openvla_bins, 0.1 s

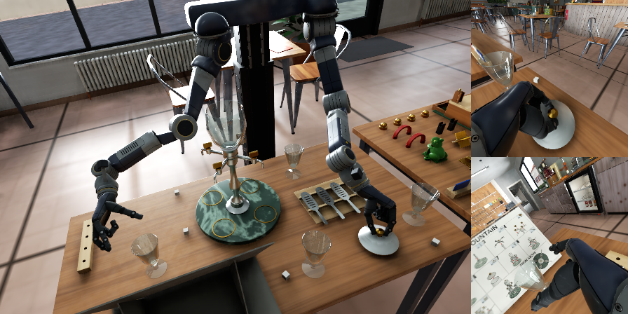R -324 213 820, 82 53 -22, -53 56 -63, 96, tips 15 -12 123, 23 106 124, 6 106 125, -10 40 66, -21 39 60. L 426 217 832, -3 100 1, -98 -3 21, 7, tips 15 -30 124, 18 -61 125, 6 -44 64, -10 -41 57, -21 -41 52. Base. Camera 765, -10 -79 -61

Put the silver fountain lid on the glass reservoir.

128 128 128 128 128 128 255 128 128 128 128 128 128 128 128 128 128 128 128 128 128 128 127 123 124 128 128 128 0 128 128 128 128 128 128 128 128 128 128 128 128 128 128 128 128 128 128
